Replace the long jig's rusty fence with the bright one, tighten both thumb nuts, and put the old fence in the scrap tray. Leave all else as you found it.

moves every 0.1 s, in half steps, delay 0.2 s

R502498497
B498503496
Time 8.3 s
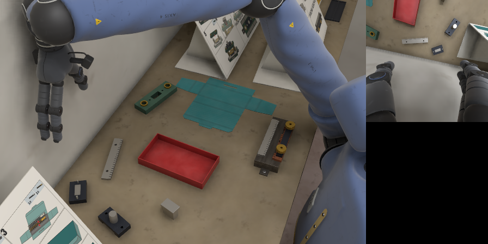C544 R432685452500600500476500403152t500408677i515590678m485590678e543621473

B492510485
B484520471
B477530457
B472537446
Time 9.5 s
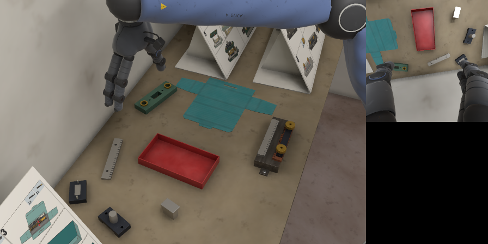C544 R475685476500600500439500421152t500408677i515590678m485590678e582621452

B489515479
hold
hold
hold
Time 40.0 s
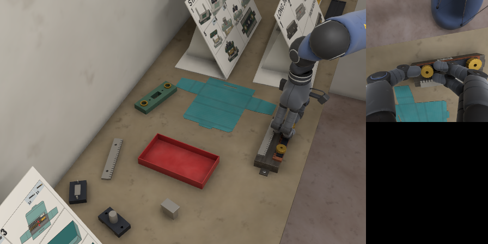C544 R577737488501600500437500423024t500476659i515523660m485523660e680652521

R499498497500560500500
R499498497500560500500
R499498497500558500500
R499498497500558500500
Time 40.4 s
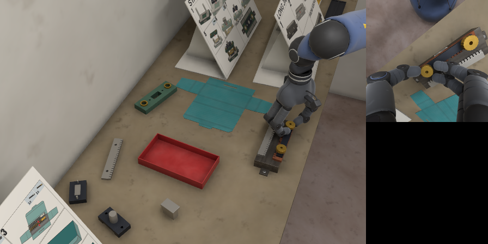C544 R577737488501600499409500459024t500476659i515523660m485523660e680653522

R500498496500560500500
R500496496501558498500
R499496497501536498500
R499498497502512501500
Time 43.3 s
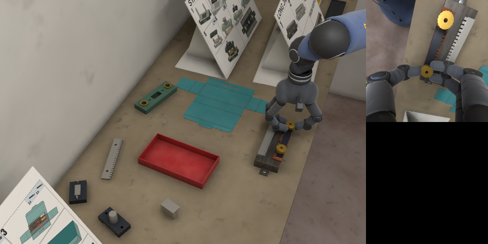C544 R576737488501600499401501515017t500477659i515516660m485516660e680653522

R499498497500424500500i500495498
R499496497500424500500t500506498
R499496497500422500500
R499498497500422500500
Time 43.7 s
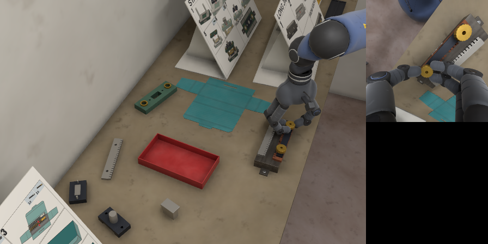C544 R576737488501600499405500469017t500477659i515516660m485516660e680653522

R499498497502424501500
R501496498502424501500
R501496498500422500500
R499498497500422500500
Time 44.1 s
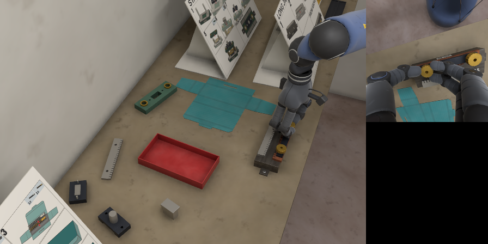C544 R577737488501600500439500421016t500477659i515516660m485516660e680652521

R499498497500424500500
R499498497500424500500
R499498497500422500500
R502496497500422500500
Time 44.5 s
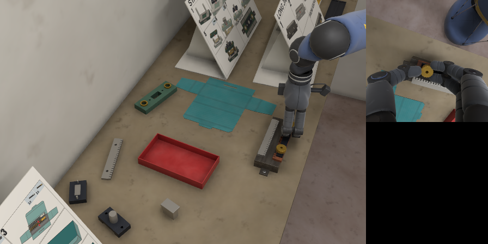C544 R577737488500600500493500400016t500477659i515516661m485516661e680652521

R502496497500422500500
R499498497500424500500
R499498497500424500500
R501498498500422500500
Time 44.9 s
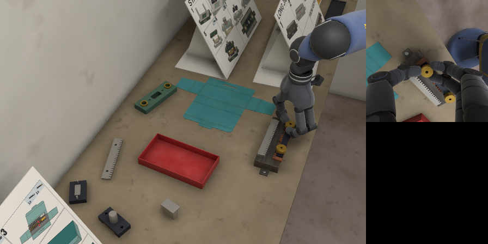C544 R577737488500600500551500414016t500477659i515516661m485516661e680652521

R501498498502422501500
R499496497501424503500
R501498498499438502500
R501498498500468500500
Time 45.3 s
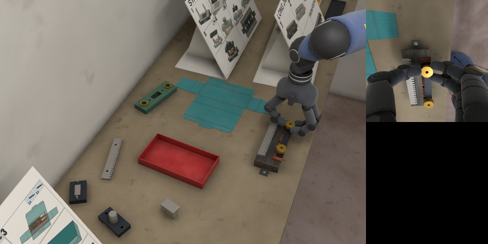C544 R577737489500600500591500458016t500477659i515516661m485516661e680652521

hold
hold
R499498497500500500500
hold
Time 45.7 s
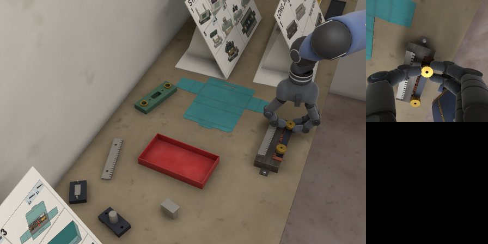C544 R577737489500600500599500485016t500477659i515516660m485516661e681653522

R499496497e507496497
Re510492492
hold
hold
hold
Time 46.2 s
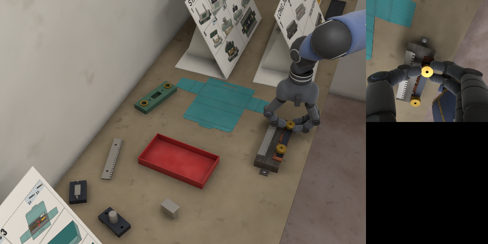C544 R577737489499600500599500486016t500477659i515516661m485516661e681651520

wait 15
Rt500503499i500497499m500497499
Rt500501500i500499500m500499500
Rt500499500i500501500m500501500
Rt500497500i500503500m500503500
Rt500496499i500504499m500504499
hold
Rt500499500i500503500m500503500
Rt500502500i500503500m500503500
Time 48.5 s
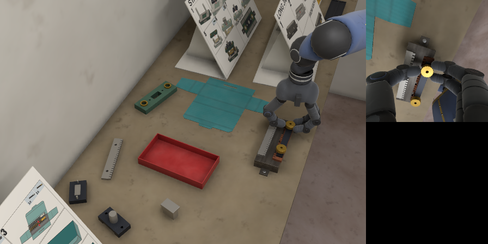C544 R577737489499600500599500485022t500474659i515519661m485519661e681651520

hold
hold
Rt500501500
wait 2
Rt500506500i500494500m500494500
hold
Rt500500499
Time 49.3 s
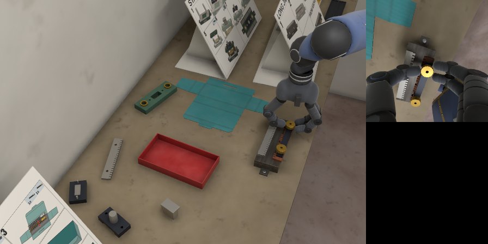C544 R577737489500600500599500486025t500475659i515523660m485523660e681651520

Ri500494499m500494499
Rt500501499i500498499m500498499
Rt500504498i500498498m500498498
Rt500507498i500497498m500497498
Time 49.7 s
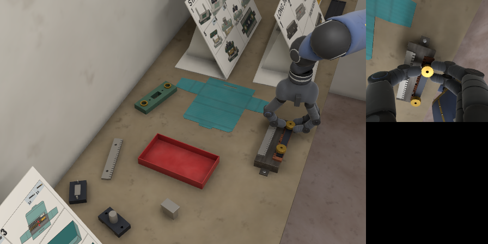C544 R577737489500600500599500486019t500476659i515518661m485518661e681651520

hold
Ri500496498m500496498
hold
hold
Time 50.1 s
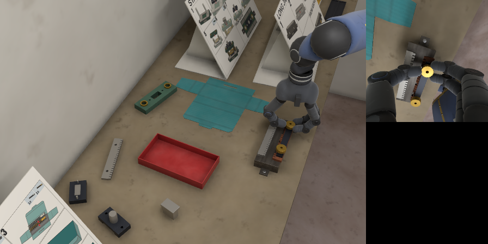C544 R577737489500600500599500486017t500478659i515517660m485517660e681651520

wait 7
R499498497500496500500
R499498497500484500500
R499496497500472500500
R501496498500470500500
R501498498502470501500
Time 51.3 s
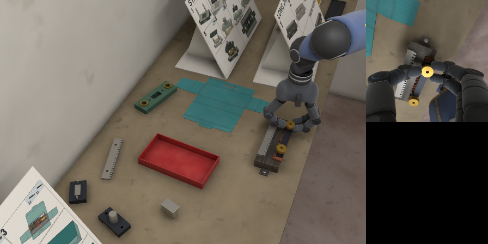C544 R577737489500600500600500494017t500478659i515517660m485517660e681651520

R499498497502470501500
R499496497500470500500
R501498498500470500500
R501498498500470500500
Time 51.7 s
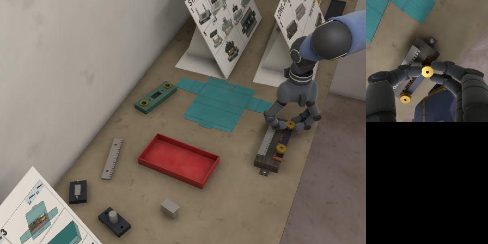C544 R576737489499600500598501517016t500478659i515517660m485517660e681652521

R499496497501470498500
R499498497501470498500
R499498497500470500500
R501496498500470500500
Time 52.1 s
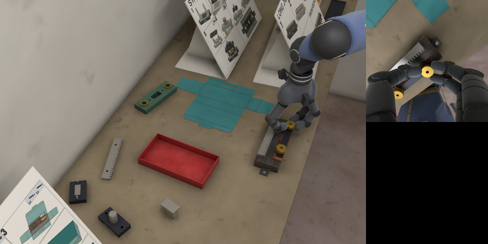C544 R576737489500600500592500540016t500478659i515517660m485517660e681652521

R501496498500470500500
R499498497500470500500
R499498497500470500500
R499496497500470500500
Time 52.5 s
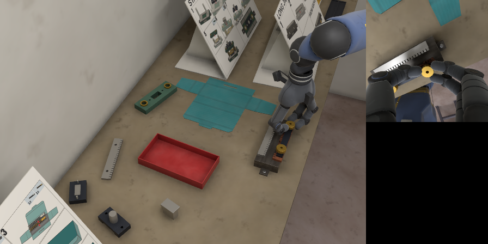C544 R576737489500600500580500560016t500478659i515517660m485517660e681652521

R499496497500472500500
R499498497500476500500
R499498497502486501500
hold
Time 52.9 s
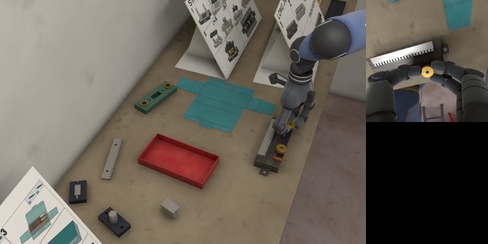C544 R576737489500600500565500576016t500478659i515517660m485517660e681652521

R499496497500500500500
hold
R499498497500490500500
R499498497500466500500
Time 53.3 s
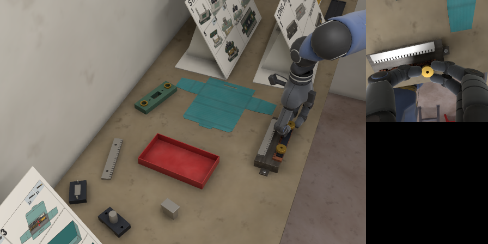C544 R576737489500600500562500579016t500478659i515517660m485517660e681652521

R501496498500448500500
R501496498501442498500
R499498497501440498500
R499498497500440500500
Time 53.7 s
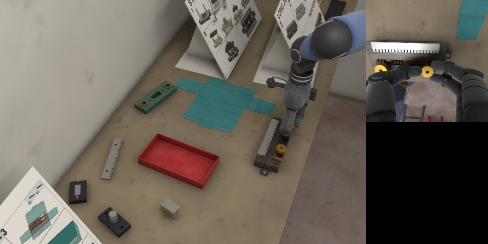C544 R577737489500600500537500593016t500478659i515517660m485517660e681653521

R499496497500450500500
R499496497500474500500
R499498497500492500500
hold
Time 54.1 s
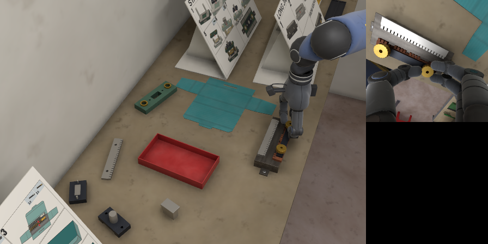C544 R576737488500600500498500600016t500478659i515517660m485517660e681653521

hold
Rt500503498i500497499m500498499
Rt500501500i500499500m500499500
Rt500499500i500501500m500501500
Rt500497500i500503500m500503500
Rt500497500i500504500m500503500
Rt500497500m500503500
Rt500499500
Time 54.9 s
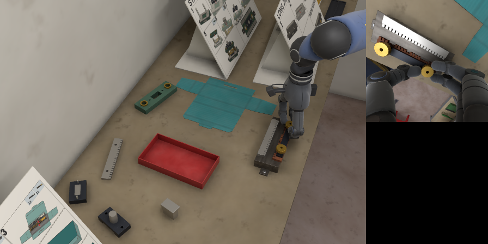C544 R576737488500600500497500600021t500476659i515519660m485519660e681653521

Rt500501500i500502500m500502500
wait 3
R501498498500508500500
R501498498500532500500
R501498498500554500500
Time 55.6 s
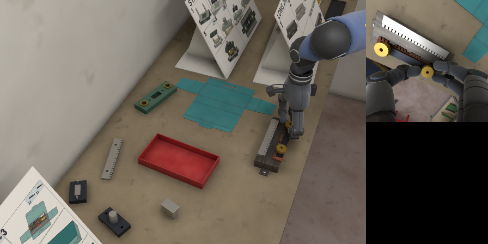C544 R576737488500600500497500600024t500475659i515523660m485522660e681653521

R499496497500560500500
R499496497500560500500
R499498497500560500500
R501498498500560500500
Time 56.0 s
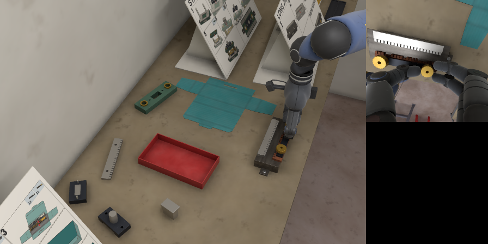C544 R577737489500600499531501595025t500475659i515523660m485522660e681653522

R501498498500560500500
R501498498500560500500
R500498500500558500500
R498498499500560500500
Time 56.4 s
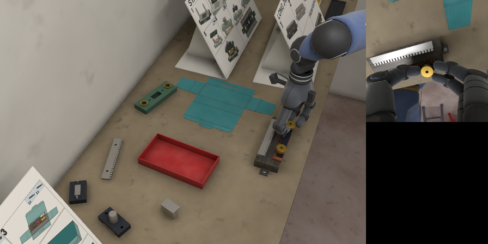C544 R577737489500600499571501571025t500475659i515523660m485522660e681653522

R499496497500560500500
R499496497500560500500t500501499
R501498498500560500500
R501498498500560500500
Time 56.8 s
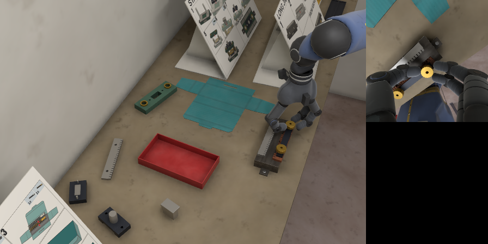C544 R577737489499600499595501532025t500475659i515523660m485522660e681653522

R499498497501560498500
R499498497501558498500
R500496496500558500500
R502496497502560501500
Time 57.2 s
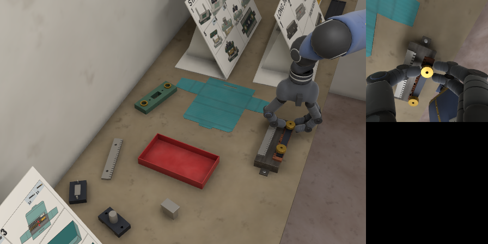C544 R577737489500600499599500486024t500476658i515523660m485522660e681653522

R501498498500560500500
R499498497500560500500
R499498497500560500500t500500501
R499498497500560500500
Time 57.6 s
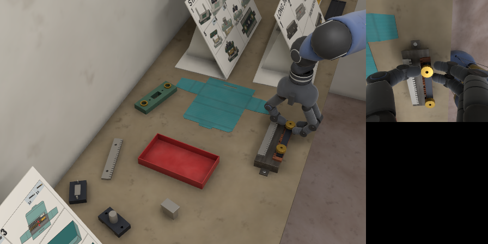C544 R577737489499600500582500443024t500476658i515523660m485522660e681653522

R501498498500560500500
R502496497500558500500
R500496496500558500500
R499498497500560500500t500500499
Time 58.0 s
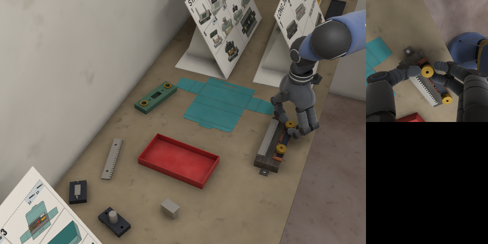C544 R577737489499600500548500412024t500475659i515523660m485522660e681653522

R499498497500550500500t500501499
R499498497500526500500
hold
hold
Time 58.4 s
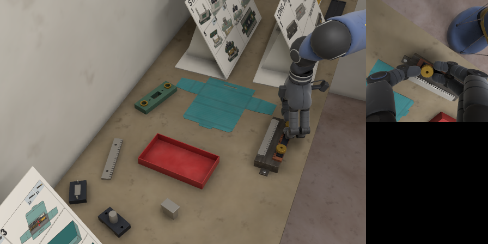C544 R577737488499600500507500400025t500475659i515523660m485522660e681653522

hold
R502496497
hold
hold
R499498497
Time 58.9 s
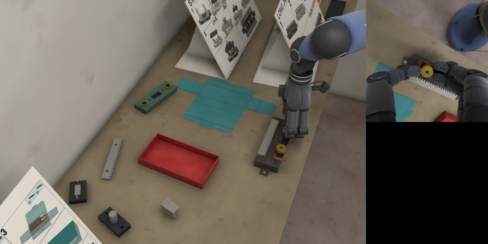C544 R577737488500600500504500400024t500476659i515523660m485522660e681653522

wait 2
Ri500495500m500495500
hold
Ri500495500m500495500
Ri500495500m500495500
Ri500495500m500495500
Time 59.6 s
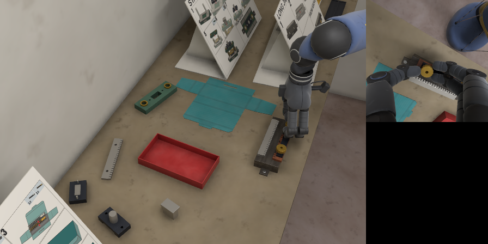C544 R577737488500600500504500400021t500476659i515520660m485519660e681653522

Ri500498500m500500499
Rt500502499i500499499m500499499
Rt500505498i500498498m500498498
Ri500497498m500496498
Rm500497499
Rm500496499
hold
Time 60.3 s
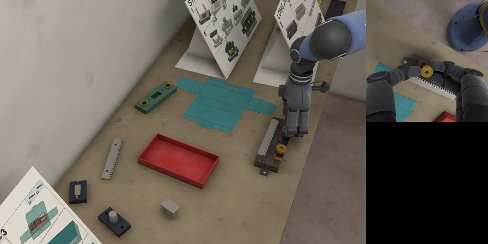C544 R577737488500600500504500400017t500477658i515517660m485516660e681653522

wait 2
R501498498502488501500
R501498498502458501500
R501496498500432500500t500505498i500496498
R499498497500424500500m500496498
R499498497500424500500
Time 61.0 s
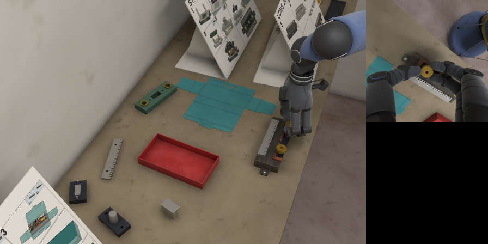C544 R577737488499600500525501403017t500477658i515517660m485516660e681653522

R501496498500422500500t500505498i500495498m500495498
R499498497502422501500
R499498497502424501500i500496498
R501496498501424498500
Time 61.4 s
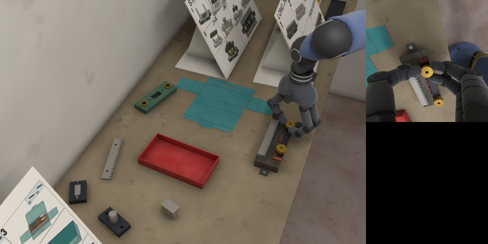C544 R577737489499600500576500435016t500477658i515516660m485516660e681653522

R501496498501422498500
R499498497500422500500
R499498497500422500500
R499496497502424501500
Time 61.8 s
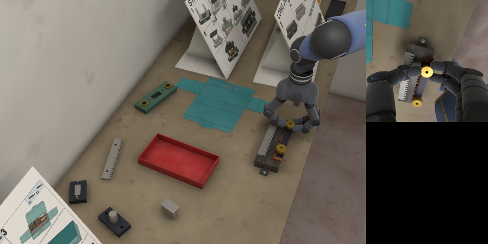C544 R577737489500600500599500488016t500477659i515516660m485516660e681653521

R499496497502424501500
R499498497500422500500
R499498497500422500500
R499496497500424500500
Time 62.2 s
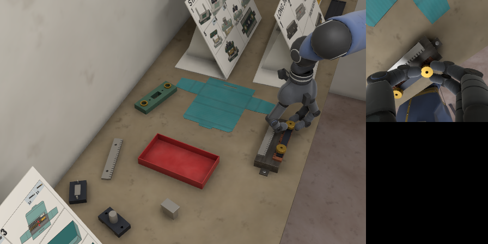C544 R577737489500600500589501546016t500477659i515516660m485516660e681653522

R499496497500424500500
R499498497500422500500
R499498497502422501500
R499496497502424501500
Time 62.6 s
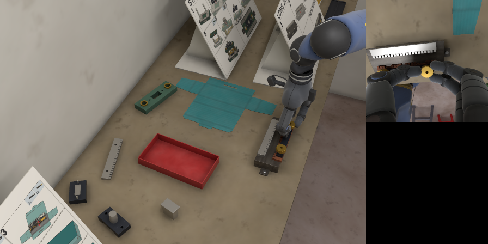C544 R577737489500600499547501588016t500477659i515516660m485516660e681653522

R501496498500436500500
R501498498500466500500
R499498497500490500500
hold
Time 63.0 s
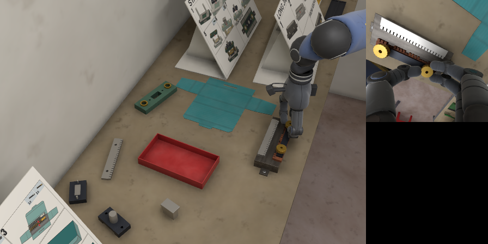C544 R576737489500600500498500600016t500477659i515516660m485516660e681653522

hold
hold
hold
R499496497e508496495
Re510490492
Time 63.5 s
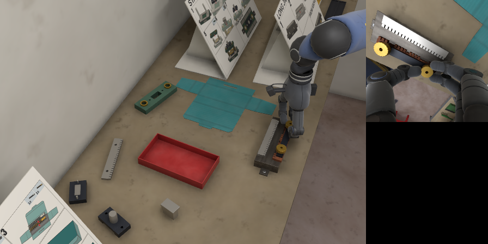C544 R576737489500600499497501600016t500477659i515516660m485516660e681653522

R501494498
R499498497
R499498497
hold
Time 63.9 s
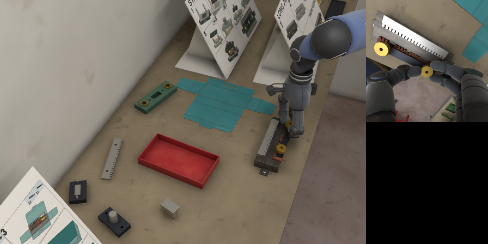C544 R576737489500600499497501600016t500477659i515516660m485516660e682651520

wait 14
Rt500503499i500497499m500497499
Rt500501500i500499500m500499500
Rt500499500i500501500m500501500
Rt500497500i500503500m500503500
Rt500496500i500504500m500504500
hold
Rt500499500i500503500m500503500
Rt500502500i500503500m500503500
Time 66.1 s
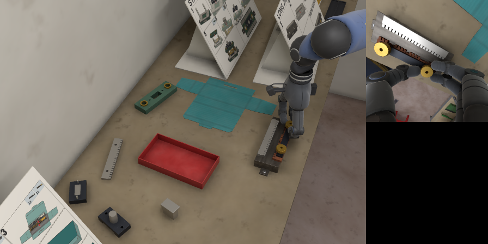C544 R576737489500600499497501600022t500474659i515519660m485519661e682651520

hold
Rt500502500
Rm500501499
hold
Rt500501500
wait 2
R501498498500510500500
R501498498500534500500
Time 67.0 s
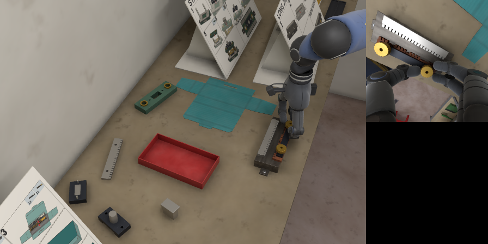C544 R576737489500600499497501600025t500475659i515523660m485523660e682651520

R499498497500552500500t500501499
R499498497500560500500
R501498498500560500500
R501498498500560500500
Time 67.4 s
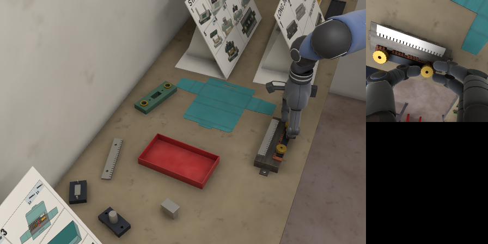C544 R576737489500600499519501598025t500475659i515523660m485523660e681652521

R499496497500560500500
R499496497500560500500
R499498497500560500500
R501498498500560500500
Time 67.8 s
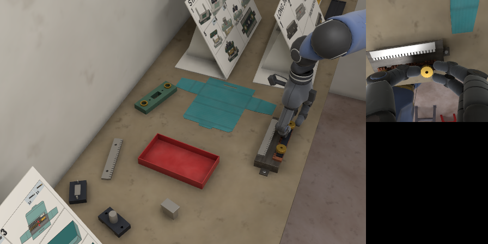C544 R577737489499600499562501579025t500475659i515523660m485523660e681653522

R501498498500558500500
R500498496500558500500
R500498496500560500500
R501498498500560500500
